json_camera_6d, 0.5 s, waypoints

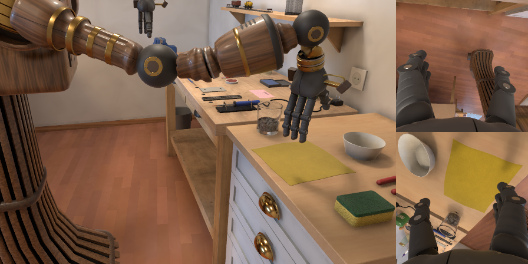R 288 -34 800, 21 80 57, -72 52 -47, 126, tips 0 -75 145, 23 74 147, 0 74 147, -23 74 147. L -227 -447 1401, -1 91 41, 25 40 -88, 126, tips 0 76 145, 23 -74 147, 0 -74 147, -23 -74 147. Camera 1315, 1 -91 -41
{"right": {"position": [0.288, -0.034, 0.800], "rotation": [0.665, 0.308, -0.680, -0.717, 0.518, -0.467], "gripper": 0.126, "thumb": [0.000, -0.075, 0.145], "index": [0.023, 0.074, 0.147], "middle": [0.000, 0.074, 0.147], "ring": [-0.023, 0.074, 0.147]}, "left": {"position": [-0.227, -0.447, 1.401], "rotation": [0.967, -0.091, 0.237, 0.254, 0.396, -0.883], "gripper": 0.126, "thumb": [0.000, 0.076, 0.145], "index": [0.023, -0.074, 0.147], "middle": [0.000, -0.074, 0.147], "ring": [-0.023, -0.074, 0.147]}}

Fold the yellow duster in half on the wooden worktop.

{"right": {"position": [0.287, -0.030, 0.803], "rotation": [0.666, 0.309, -0.679, -0.717, 0.518, -0.467], "gripper": 0.110, "thumb": [0.000, -0.063, 0.145], "index": [0.023, 0.062, 0.147], "middle": [0.000, 0.062, 0.147], "ring": [-0.023, 0.061, 0.147]}, "left": {"position": [-0.227, -0.447, 1.401], "rotation": [0.967, -0.091, 0.237, 0.254, 0.396, -0.883], "gripper": 0.126, "thumb": [0.000, 0.076, 0.145], "index": [0.023, -0.074, 0.147], "middle": [0.000, -0.074, 0.147], "ring": [-0.023, -0.074, 0.147]}}
